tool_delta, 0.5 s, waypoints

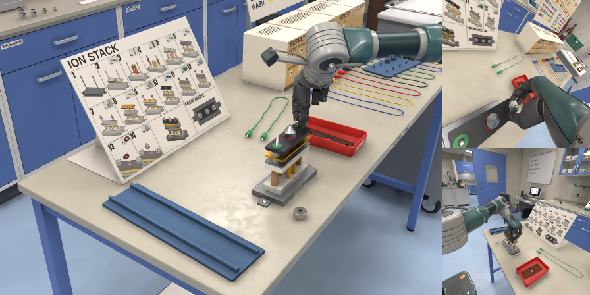R 175 491 978, -2 100 0, 2 0 100, 18, tips 14 28 124, 24 62 126, 6 61 125, -10 40 59, -21 40 53. Base. Camera 636, 0 50 87, 100 0 0

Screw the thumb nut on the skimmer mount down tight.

R499500501499499638485t504515496i499492497m500494497r500501498l500501498 B500500500
